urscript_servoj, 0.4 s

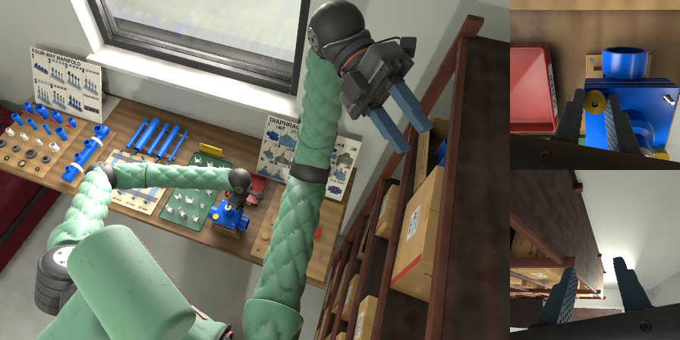R joints 86 -10 -2 106 40 90 73, 423 -305 1091, -63 -76 -13, 4 -19 98, 40. L joints 51 38 -75 109 -122 89 149, 662 106 114, 0 0 -100, -99 14 0, 23. Torso joints 844. Base. Camera 46 -250 1482, 49 23 -84, 44 -90 1
servoj([1.5044, -0.1690, -0.0353, 1.8458, 0.6963, 1.5626, 1.2704]) # right
rq_move(161) # right
servoj([0.8945, 0.6697, -1.3141, 1.8994, -2.1288, 1.5574, 2.5986]) # left
rq_move(201) # left
set_torso([0.844])
set_base([0.000, 0.000, 0.0000])

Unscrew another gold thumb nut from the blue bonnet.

servoj([0.8948, 0.6700, -1.3143, 1.9008, -2.1279, 1.5575, 2.5979]) # left
rq_move(166) # left
set_base([0.000, 0.000, -0.0002])
